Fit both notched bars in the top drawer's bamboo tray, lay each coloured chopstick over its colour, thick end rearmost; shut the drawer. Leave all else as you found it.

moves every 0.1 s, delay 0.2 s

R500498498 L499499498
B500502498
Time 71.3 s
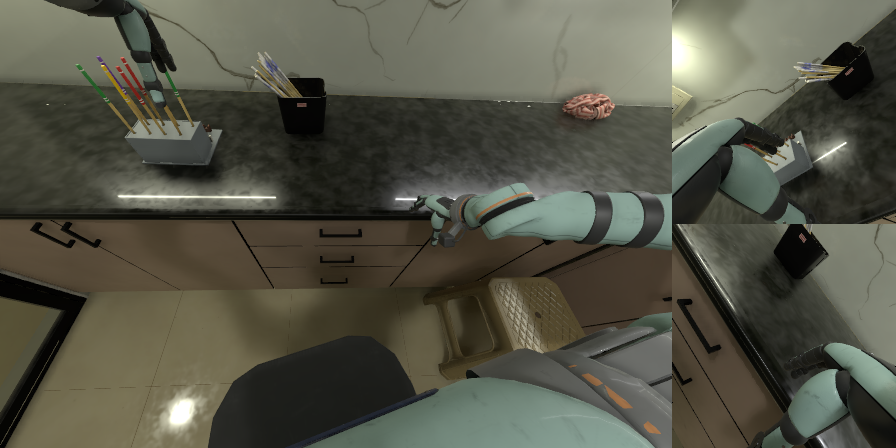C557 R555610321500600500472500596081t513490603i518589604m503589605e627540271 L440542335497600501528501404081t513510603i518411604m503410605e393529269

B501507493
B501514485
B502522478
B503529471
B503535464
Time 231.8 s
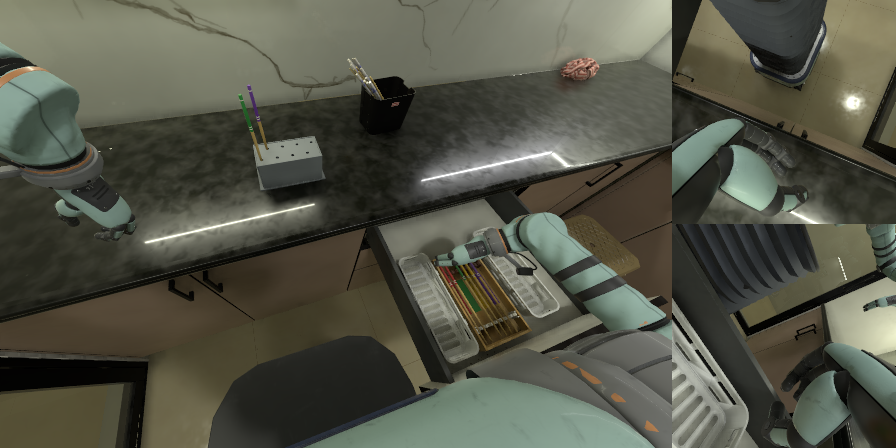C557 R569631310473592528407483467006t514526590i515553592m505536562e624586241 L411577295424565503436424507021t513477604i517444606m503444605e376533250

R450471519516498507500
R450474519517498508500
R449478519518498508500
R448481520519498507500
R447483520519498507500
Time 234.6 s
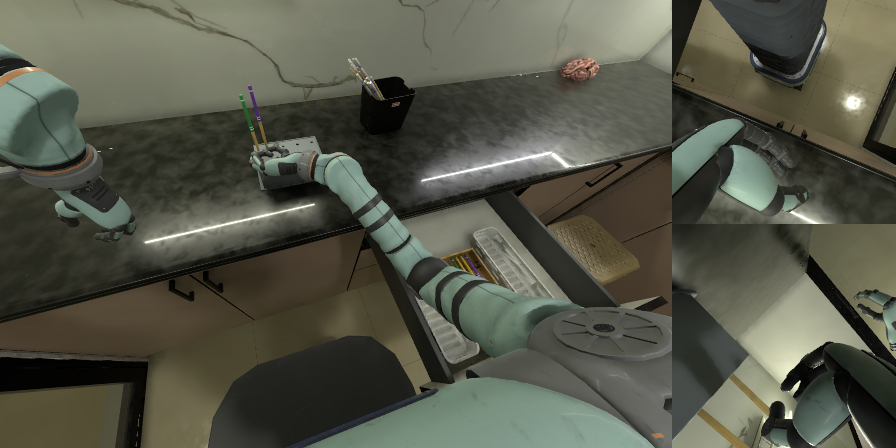C557 R460591357440500580420500440006t514526590i515553592m505536562e554611289 L411577295424565503436424507021t513477604i517444606m503444605e377533249

hold
R494498507500500499500t500499500i500501500
R487498514500500497500
R488498514
R492498510
R496498506
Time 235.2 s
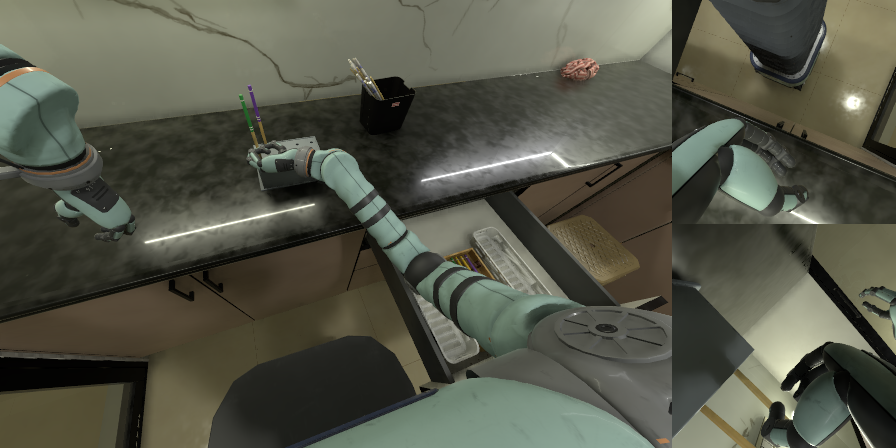C557 R458591361440502580420501440007t514525590i515554592m505536562e551609292 L411577295424565503436424507021t513477604i517444606m503444605e377533249

R498498504
R499499502
hold
R500498499
R500498499
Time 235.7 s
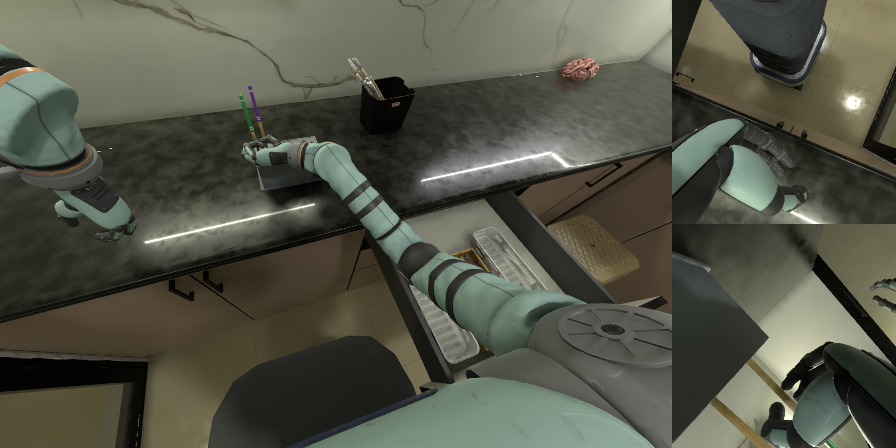C557 R455591365440502580420502440008t514525590i515554592m505536562e548607294 L411577295424565503436424507021t513477604i517444606m503444605e377533249

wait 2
Rt500503500i500497500
Rt501505500i501495500
Ri501495500
Ri500494500
Rt500501500i500495500
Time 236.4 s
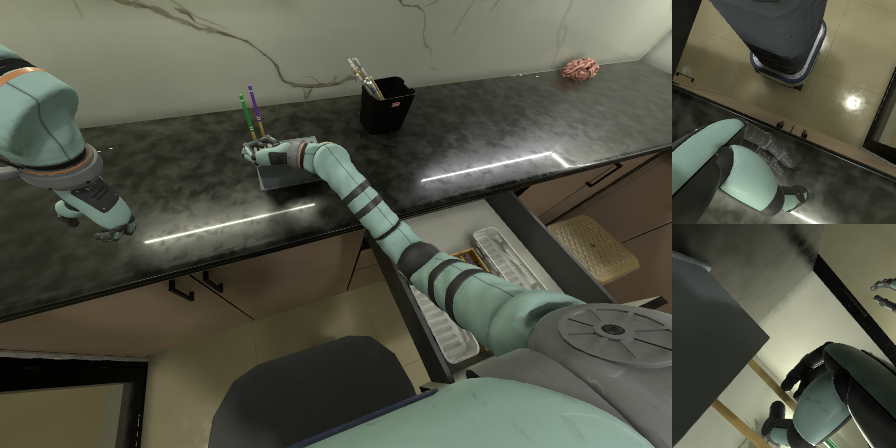C557 R454591365440502580420502440004t514527590i515552592m505536562e548606294 L411577295424565503436424507021t513477604i517444606m503444605e377533249

Rt500502500i501495499
Rt500503500i501495499
Rt500503500
Rt500499500i499500500
Rt500501499i500498499
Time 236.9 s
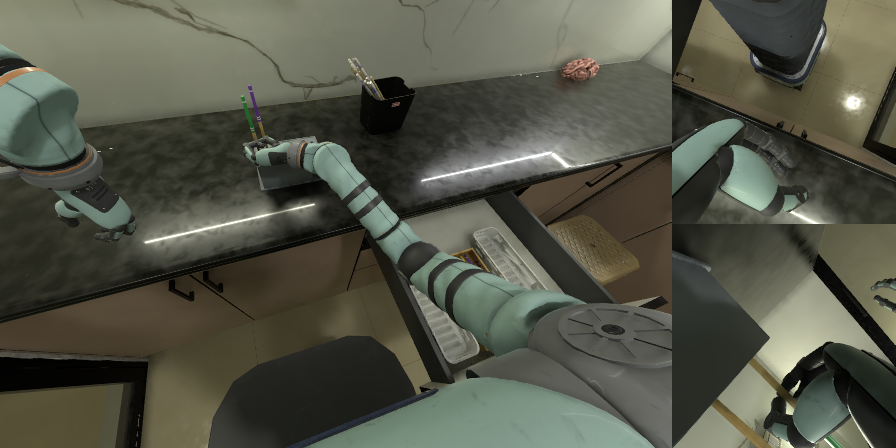C557 R454591365440502580420502440000t515531591i516544592m505536562e548606294 L411577295424565503436424507021t513477604i517444606m503444605e377533249

Rt500502498i500498498m500500498
Rt500503498i501497498m500500497
Rt500503499
Rt500502499
Rt500501500i499500500m500500501
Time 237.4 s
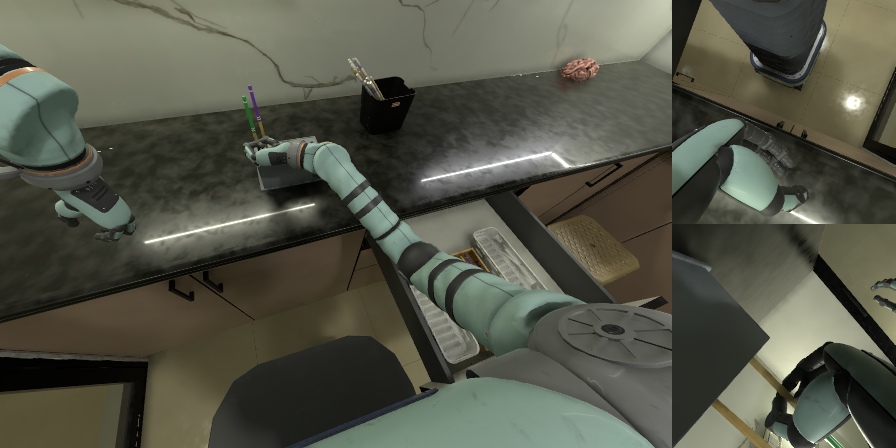C557 R454591365440502580420502440000t515532590i516543591m505536560e548606294 L411577295424565503436424507021t513477604i517444606m503444605e377533249

Rt500499500i499501500
Rt500498500i499502500
Rt500497500i500503500m500500501
Rt500496500i499503500
Rt500494500i499508500m500500501
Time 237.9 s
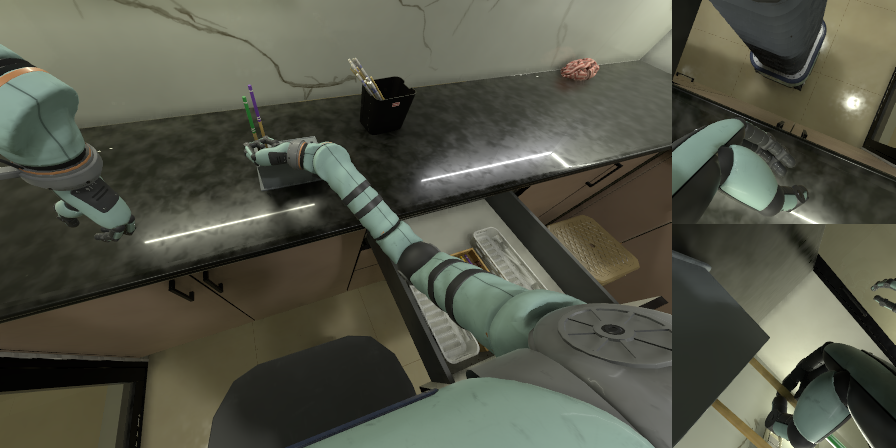C557 R454591365440502580420502440000t515531590i516544591m505536560e548606294 L411577295424565503436424507021t513477604i517444606m503444605e377533249

Ri499508500m500500501
Rt500498500m500500502
hold
Ri500501501
hold
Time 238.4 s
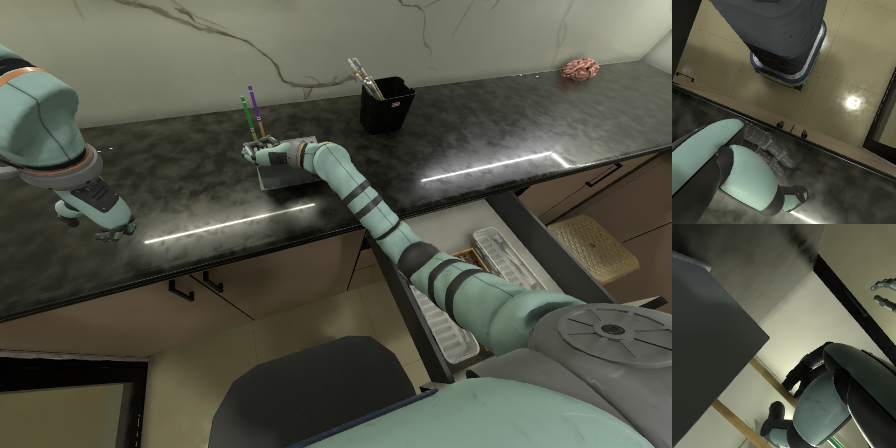C557 R454591365440502580420502440007t515525590i515552591m505536561e548606294 L411577295424565503436424507021t513477604i517444606m503444605e377533249

hold
R502498498
R502498497
R501499497
hold
hold
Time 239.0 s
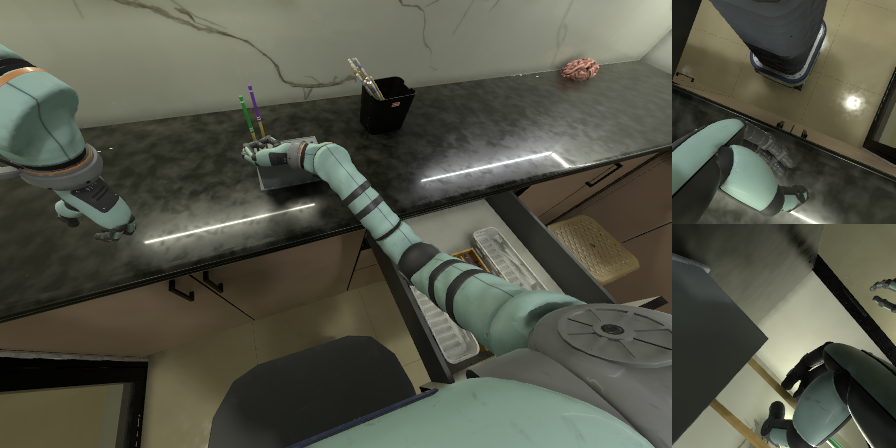C557 R455591364440502580420502440007t514525590i515554592m505536562e549607294 L411577295424565503436424507021t513477604i517444606m503444605e377533249

R501498499
Rt500502501i500497500
Rt500504501i500495500
Rt500504500i500495500
Rt500503500i501495500
Rt500503500i501495500
Ri501495500
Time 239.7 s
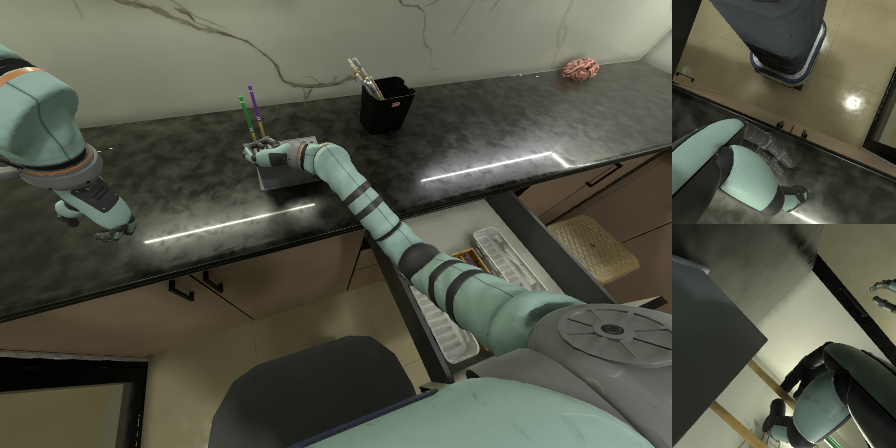C557 R455591364440502580420502440001t515529591i515549592m505536562e549607294 L411577295424565503436424507021t513477604i517444606m503444605e377533249

Rt500503500i500495499
Rt500501498i500498498
Rt500501498i500498498m500500498
Rm500500497
Rt501503499i501497499
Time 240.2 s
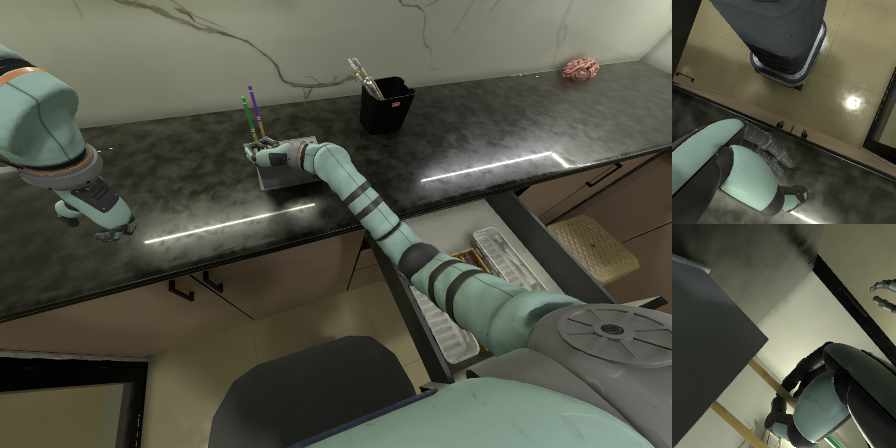C557 R455591364440502580420502440000t514531590i516544592m505536562e549607294 L411577295424565503436424507021t513477604i517444606m503444605e377533249

Rm500500497
hold
hold
Rt499500500i499500500m500500501
Rt500498500i500501500
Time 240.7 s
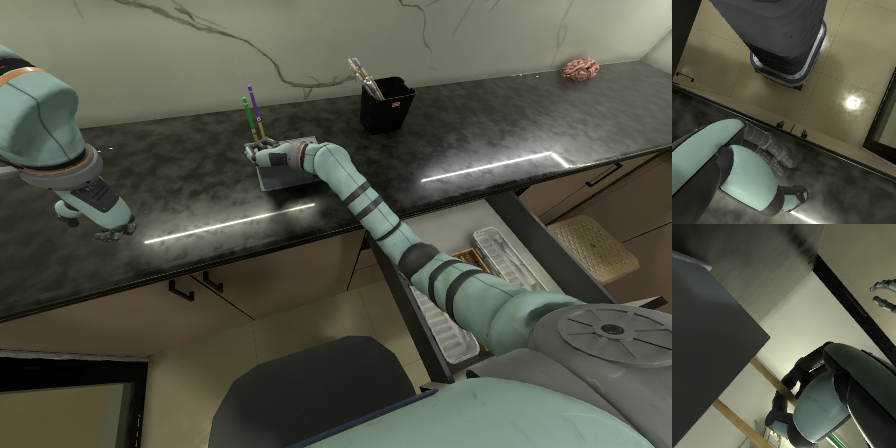C557 R455591364440502580420502440000t515533590i517542591m505536558e549607294 L411577295424565503436424507021t513477604i517444606m503444605e377533249

Rt500497500i500502500
Rt500497500i500503500m500500501
Rt500497500i500503500
Rt500494500i499508500m500500501
Ri499508500m500500502
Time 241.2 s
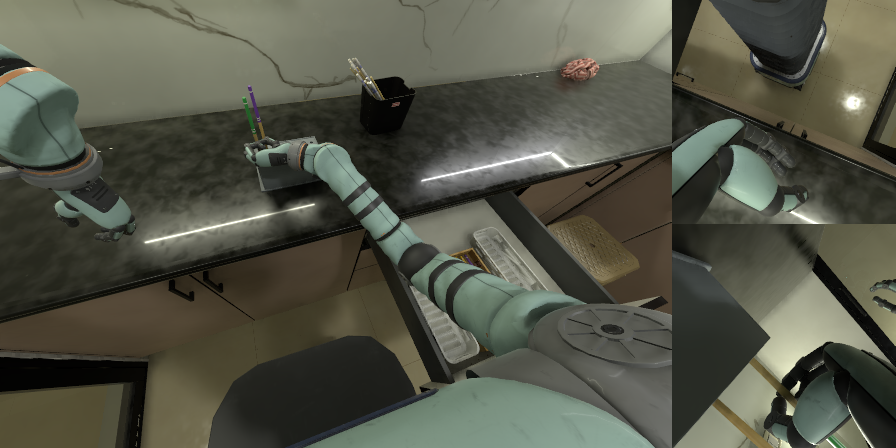C557 R455591364440502580420502440000t515530590i516545591m505536559e549607294 L411577295424565503436424507021t513477604i517444606m503444605e377533249

Rt500497501m500500503
Ri499503501
hold
hold
hold
R501498497
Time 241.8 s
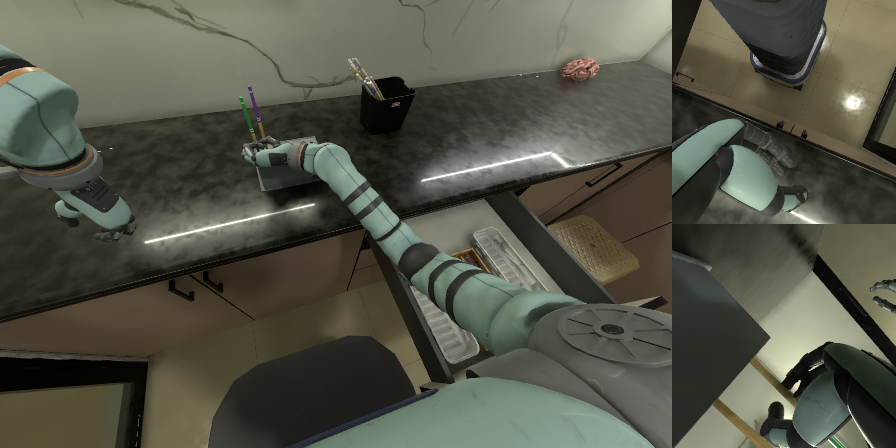C557 R455591364440502580420502440007t515525591i515553592m505536562e549607294 L411577295424565503436424507021t513477604i517444606m503444605e377533249

R500499496e503499502
hold
R501498499
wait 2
Rt500506500i501495500
hold
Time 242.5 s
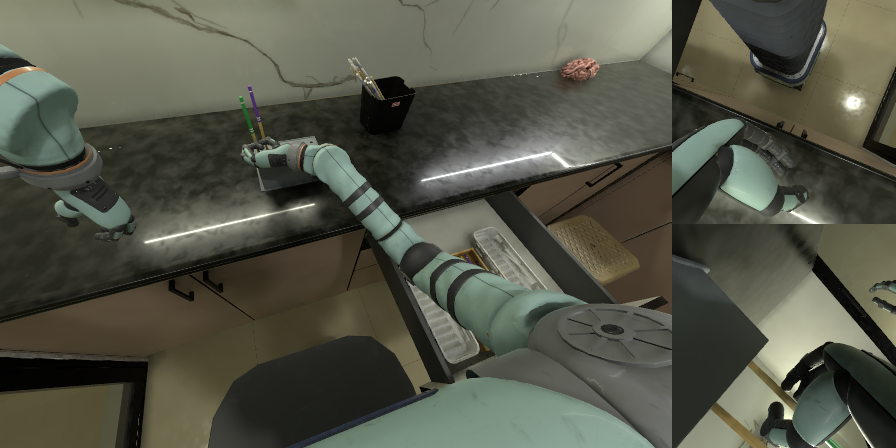C557 R454591363440502580420502440007t515525591i515553592m505536562e550607294 L411577295424565503436424507021t513477604i517444606m503444605e377533249

Ri500495500
Ri500495500
Rt500502500i500495500
Rt500502499i501495499
hold
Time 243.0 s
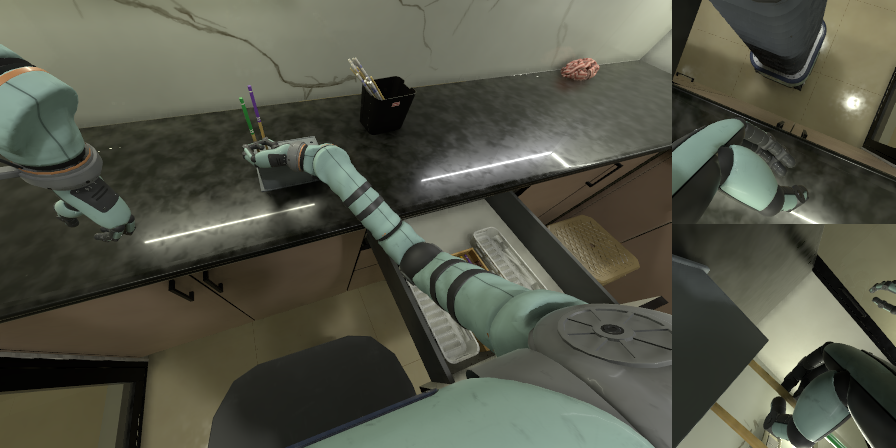C557 R454591363440502580420502440000t515531591i515547592m505536562e550607294 L411577295424565503436424507021t513477604i517444606m503444605e377533249

hold
Rt500502498i500498498m500500498
Rt500503498i500497498m500500497
Rt500503499
Rm500500497
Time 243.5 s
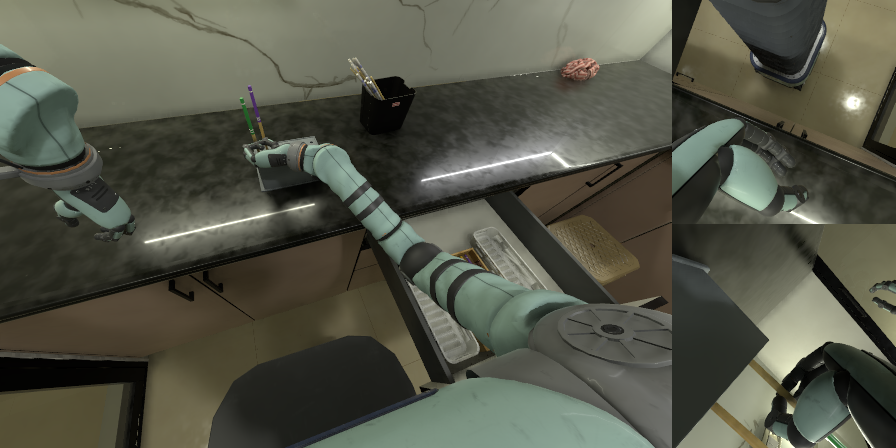C557 R454591363440502580420502440000t515532590i516543591m505536560e550607294 L411577295424565503436424507021t513477604i517444606m503444605e377533249

hold
Ri500498499m500500498
Rt500502499m500501498
hold
Rt500501499i500499499
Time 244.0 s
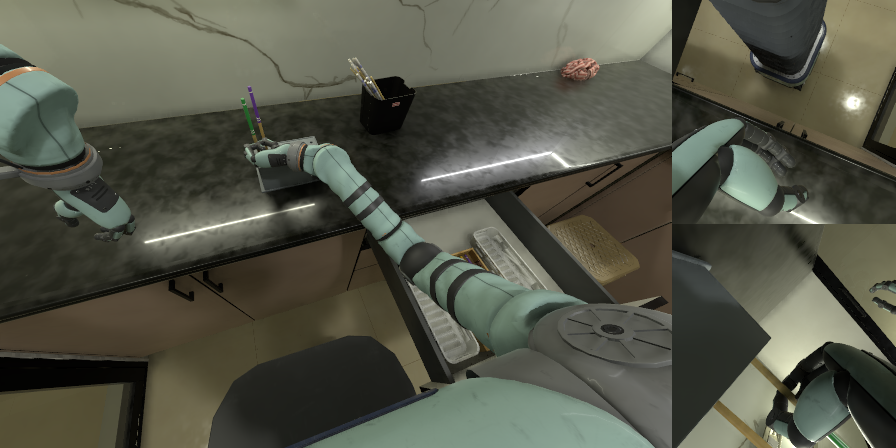C557 R454591363440502580420502440000t515533590i516542591m505537557e550607294 L411577295424565503436424507021t513477604i517444606m503444605e377533249

Rt500497500i499504500m500499502
Rt500493501i499510501m500499504
Rt500492501i498511501m500501504
Ri499508501m500501503
Rm500500502
